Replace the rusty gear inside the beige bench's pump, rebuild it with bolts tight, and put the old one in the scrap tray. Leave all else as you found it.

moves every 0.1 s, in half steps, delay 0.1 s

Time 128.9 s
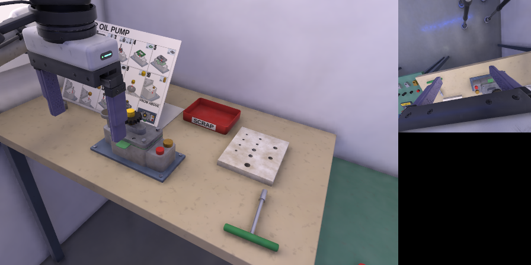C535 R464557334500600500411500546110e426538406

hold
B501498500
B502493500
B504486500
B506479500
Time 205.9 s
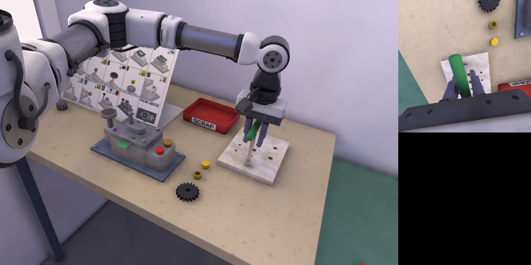C535 R543604391500600500410500544025e454540405

hold
hold
R500500500500500500496
hold
hold
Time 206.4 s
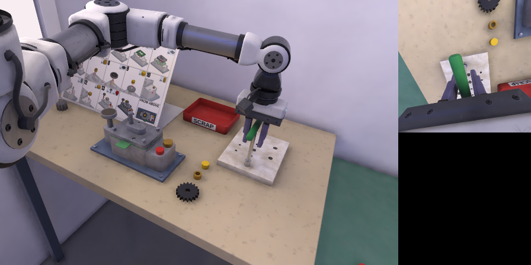C535 R543604391499600500410499544028e454540405

R500500500499500498506
R500500500501500497476
hold
hold
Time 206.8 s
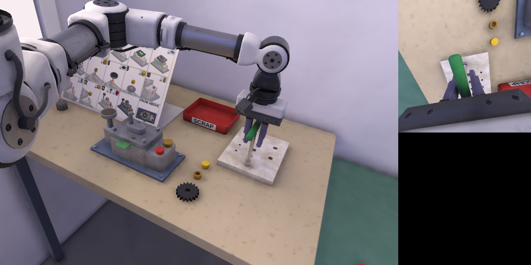C535 R543604391500600500410500544024e453540405

hold
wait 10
R500498500
R500496500
R500494500
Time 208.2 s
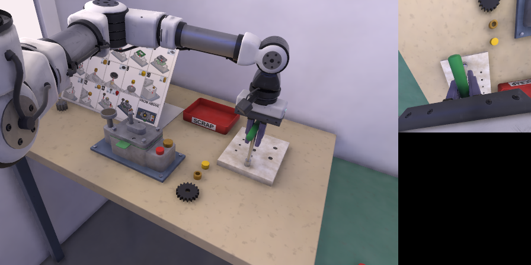C535 R543604391500600500410500544016e453540406

R500490500
R500488500
R500486500
R500486500
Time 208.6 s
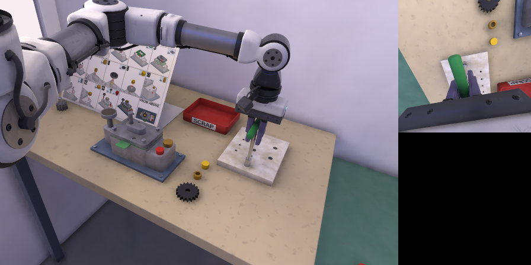C535 R543602391500600500410500544016e453539405

R500486500
R500486500
R500488500
R500488500
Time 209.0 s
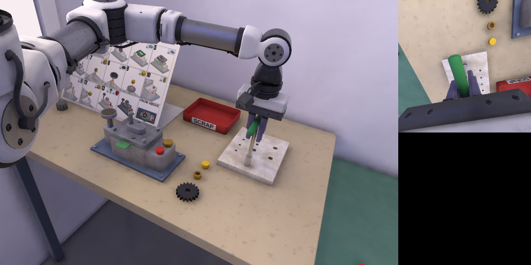C535 R543600391500600500410500544016e453538405

R500490500
R498492501
R498494501
R498496501
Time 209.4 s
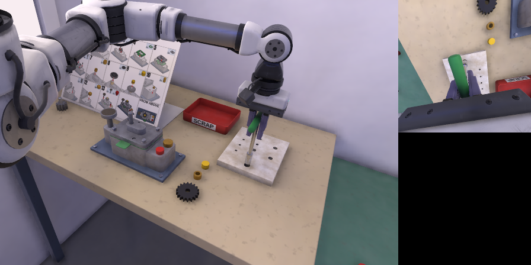C535 R543598391500600500410500544016e453537405

hold
hold
R500490500
R498476501
R497458502
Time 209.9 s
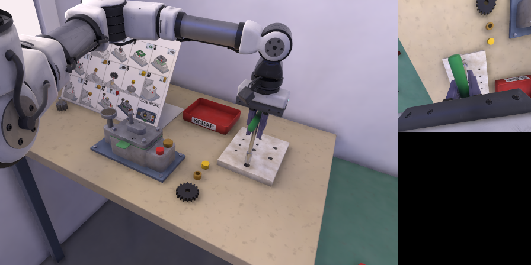C535 R543597391500600500410500544016e453536405

R492444503
R472442504
R448450507
R423464513
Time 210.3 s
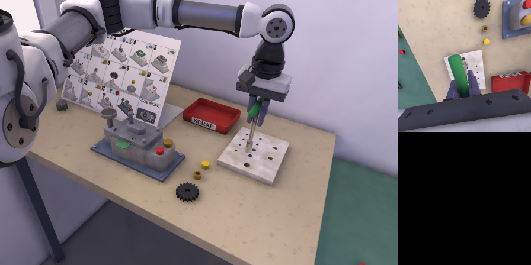C535 R540587392501600501410500544016e450531405

R407474518498502501500
R399482520
R399480520
R399482520
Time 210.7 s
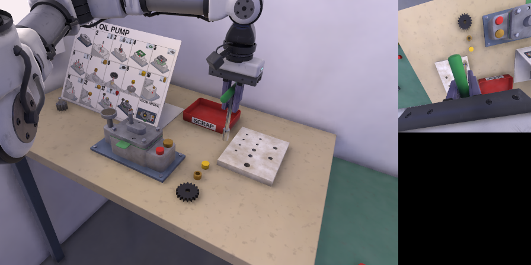C535 R523581395501600500411501545016e433529405

R398480518
R399478520499502503500
R405476521
R406484523
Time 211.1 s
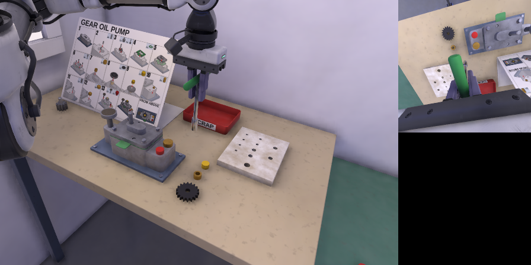C535 R502577399500600500411500545016e412528400

R409498524
R425514516
R447522509
R472524504
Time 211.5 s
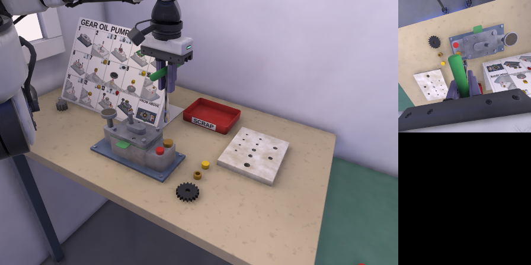C535 R484576403500600500411500546016e395530393

R491520501
hold
R502504499
hold
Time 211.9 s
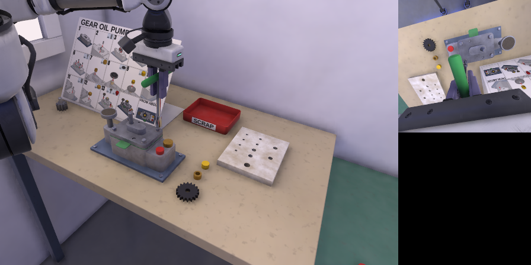C535 R481580403499600500411500546016e392533392

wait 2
R499498498
R496498498
R495496496
hold
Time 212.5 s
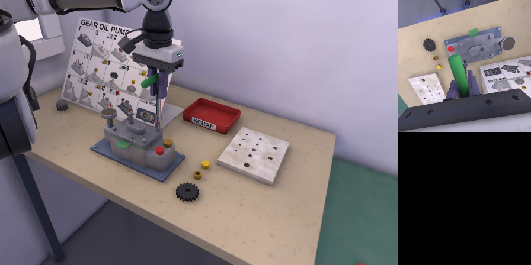C535 R480580403500600500411500546016e392533391

R496498498
hold
hold
hold
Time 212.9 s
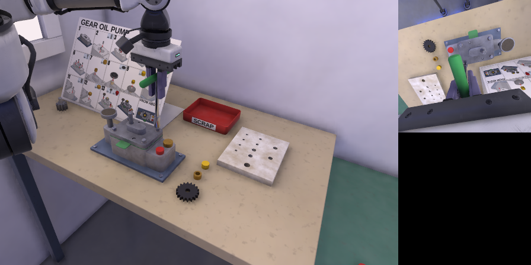C535 R480580402500600500411500546016e391533391

hold
R502500499
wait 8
R498500501
R499500503
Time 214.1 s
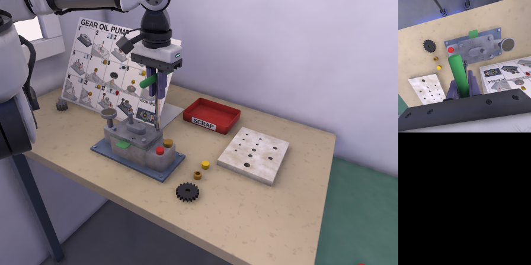C535 R480580402500600500411500546016e391533391

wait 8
R500498500
hold
R500496500
hold
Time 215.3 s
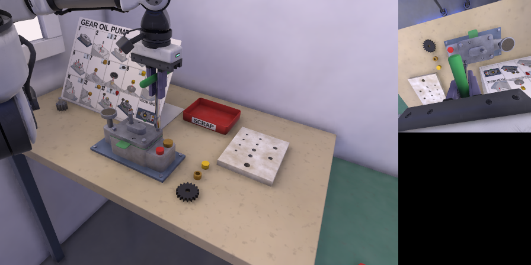C535 R480580403500600500411500546016e391533391

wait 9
R500500500
hold
R500502500
R500502500
R500502500
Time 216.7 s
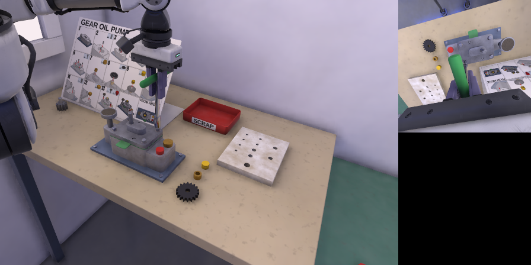C535 R480580403499600500411500546016e391533391

R500502500
R500502500
R500502500
R500502500
